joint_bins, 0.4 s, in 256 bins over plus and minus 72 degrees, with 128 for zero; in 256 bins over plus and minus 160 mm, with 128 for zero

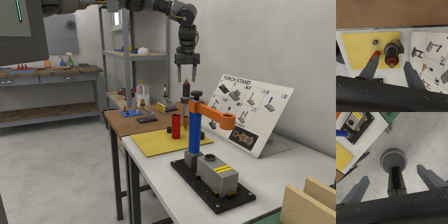R joints 124 11 -85 117 -84 34 -160, 383 -53 497, 0 0 -100, 0 -100 0, 110. L joints 107 55 -133 64 -67 21 -155, 529 607 254, 0 0 -100, 97 26 0, 58. Torso joints 933. Camera 533 -470 432, -8 95 -30, 100 9 0

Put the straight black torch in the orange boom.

128 128 128 128 128 128 128 255 115 127 132 123 137 127 128 134 128
